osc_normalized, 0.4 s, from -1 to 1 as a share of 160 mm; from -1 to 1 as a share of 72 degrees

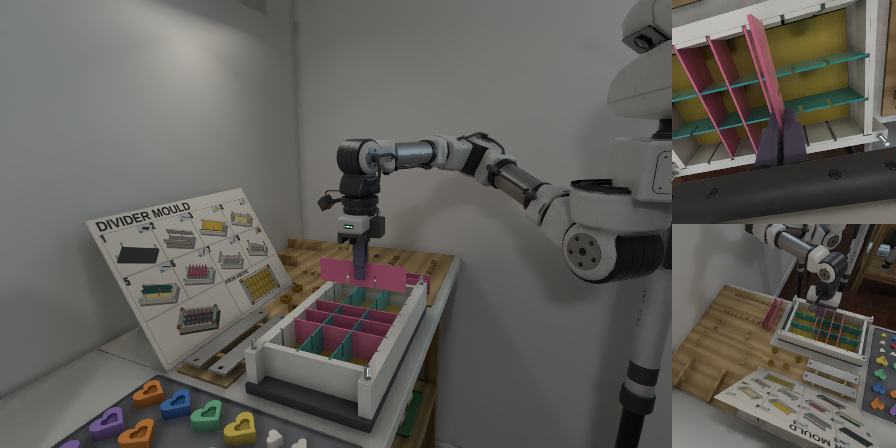R 648 79 131, 0 0 -100, 0 -100 0, 2. Base. Camera 401 711 397, 42 -88 -24, -91 -42 -3

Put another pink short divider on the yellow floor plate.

[-0.003, 0.470, 0.006, 0.000, 0.000, 0.000, 0.99, 0.000, 0.000, 0.000]
